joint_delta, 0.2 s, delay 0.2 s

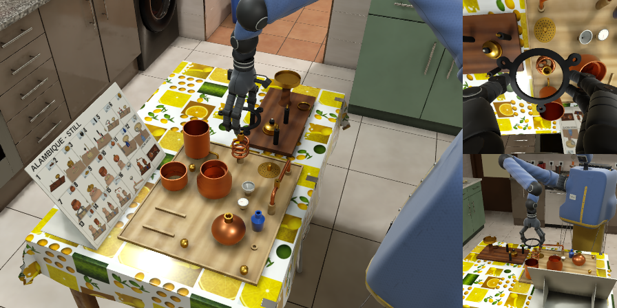R joints 117 21 -115 104 -70 21 64, 741 -31 186, 0 1 -100, -30 95 1, 107, tips 0 -67 177, 15 63 178, -15 62 178. Torso joints 580. Base. Camera -27 792 1046, 52 -53 -67, -71 -71 0

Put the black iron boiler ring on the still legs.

R513566471515494495441485t500523500i500481500m500484500 T501
